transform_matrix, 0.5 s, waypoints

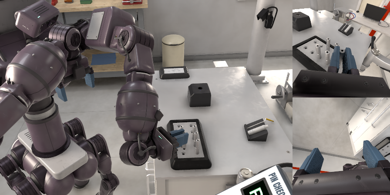R 460 -18 245, 0 0 -100, 0 100 0, 94. L 761 146 109, 25 96 -15, 97 -25 0, 11. Camera 1174 -391 724, -60 57 -56, 71 70 -5
right matrix: -1.000 0.000 -0.001 0.460 0.000 1.000 0.000 -0.018 0.001 0.000 -1.000 0.245; gripper: 0.094
left matrix: 0.032 0.969 0.246 0.761 0.142 -0.248 0.958 0.146 0.989 0.004 -0.146 0.109; gripper: 0.011

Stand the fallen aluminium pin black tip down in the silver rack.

right matrix: -1.000 0.000 0.000 0.459 0.000 1.000 0.000 -0.018 0.000 0.000 -1.000 0.245
left matrix: 0.033 0.968 0.247 0.759 0.145 -0.249 0.958 0.146 0.989 0.004 -0.149 0.108; gripper: 0.000
